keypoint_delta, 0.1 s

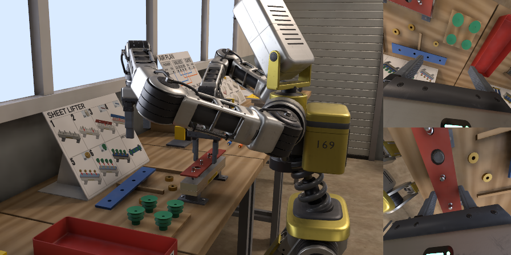R 52 421 1305, 0 100 0, -93 0 36, 53. L -141 278 1120, 0 100 0, -27 0 -96, 110. Base. Camera 526, 0 24 97, 100 -2 0

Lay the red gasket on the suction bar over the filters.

R500505500491500504509500496 B500500500
